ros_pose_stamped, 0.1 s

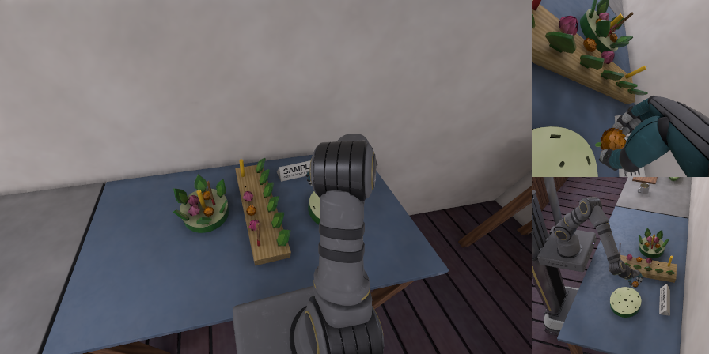R 493 -160 128, 16 -14 -98, 64 77 0, 28, tips 13 17 105, 18 57 105, 3 59 105. Base. Camera 17 140 743, 66 -15 -74, -23 -97 0
pose: {position: {x: 0.4925, y: -0.1596, z: 0.1284}, orientation: {x: 0.340, y: 0.934, z: -0.036, w: 0.101}}
gripper: {position: 0.0281}
thumb: {thumb_x: 0.0129, thumb_y: 0.0172, thumb_z: 0.1046}
index: {index_x: 0.0175, index_y: 0.0573, index_z: 0.1054}
middle: {middle_x: 0.0033, middle_y: 0.0586, middle_z: 0.1055}
base: {forward: 0.0000, left: 0.0000, turn_left: 0.000}

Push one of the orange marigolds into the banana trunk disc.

pose: {position: {x: 0.4737, y: -0.1819, z: 0.0982}, orientation: {x: 0.340, y: 0.934, z: -0.037, w: 0.098}}
gripper: {position: 0.0132}
thumb: {thumb_x: 0.0137, thumb_y: 0.0287, thumb_z: 0.1028}
index: {index_x: 0.0171, index_y: 0.0490, index_z: 0.1034}
middle: {middle_x: 0.0035, middle_y: 0.0551, middle_z: 0.1045}
base: {forward: 0.0002, left: 0.0000, turn_left: 0.000}
